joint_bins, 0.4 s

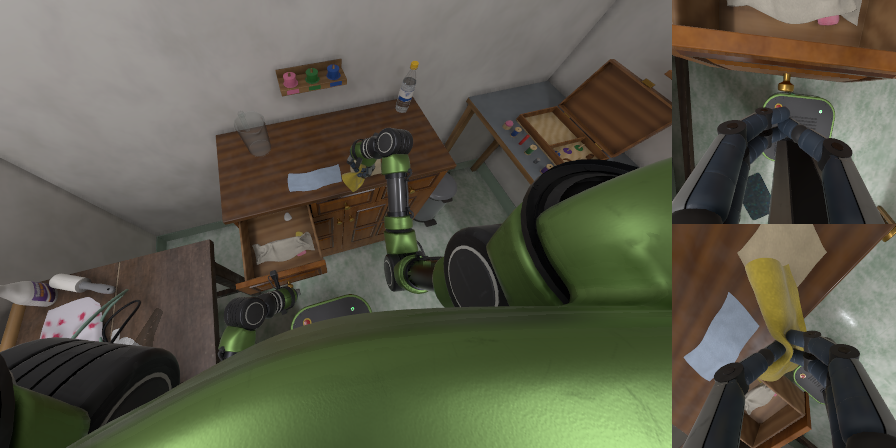R joints 10 8 115 33 -87 130, 564 -237 268, 20 -1 -98, -67 -73 -13, 0, tips 0 -6 145, 12 10 146, -12 10 146. L joints -21 -45 134 35 -66 99, 229 116 136, 23 1 -97, 2 -100 -1, 0, tips 0 2 143, 12 -2 145, -12 -2 145. Torso joints 652. Base. Camera 89 -16 931, 40 -11 -91, -27 -96 0

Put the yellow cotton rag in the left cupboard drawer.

74 114 145 115 126 130 0 128 128 128 128 128 128 128 128 128 126 127 128 128 132 128 0 128 146 139 128 113 136 128 113 136 128 128 128 128
